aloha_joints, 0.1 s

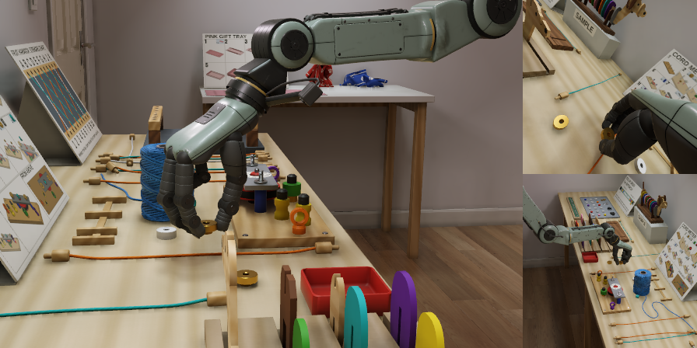R joints -29 25 61 2 -50 -4, 654 341 59, 0 0 -100, 85 52 0, 19, tips 20 36 148, 31 73 149, 9 75 150, -13 52 67. Torso joints 784. Camera 514 1228 318, 7 -97 -21, -100 -8 1
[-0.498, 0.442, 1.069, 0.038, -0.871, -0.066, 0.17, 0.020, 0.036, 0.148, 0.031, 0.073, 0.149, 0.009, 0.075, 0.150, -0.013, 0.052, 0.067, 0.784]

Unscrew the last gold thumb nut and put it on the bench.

[-0.517, 0.475, 0.967, 0.010, -0.801, -0.019, 0.04, 0.021, 0.058, 0.141, 0.029, 0.064, 0.146, 0.008, 0.063, 0.144, -0.013, 0.051, 0.068, 0.784]
